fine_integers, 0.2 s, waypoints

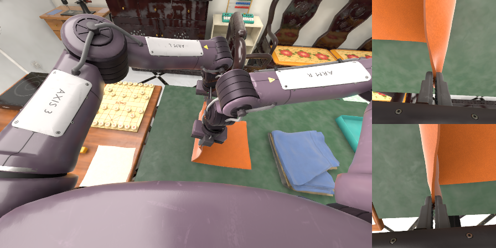R 332 -55 949, 2 13 -99, -15 -98 -14, 3. L 572 -88 948, 29 -5 -96, 15 99 -1, 4. Base. Head 2 58. Camera 126 1 1414, 53 2 -85, 4 -100 0
33173,-5530,94902,-29960,2327,-191,314,57242,-8846,94760,2108,28402,-421,376,0,0,0,374,10039

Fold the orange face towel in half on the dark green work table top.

33171,-5536,94901,-29955,2327,-193,458,57237,-8858,94760,2107,28397,-408,432,-7,2,1,384,10040
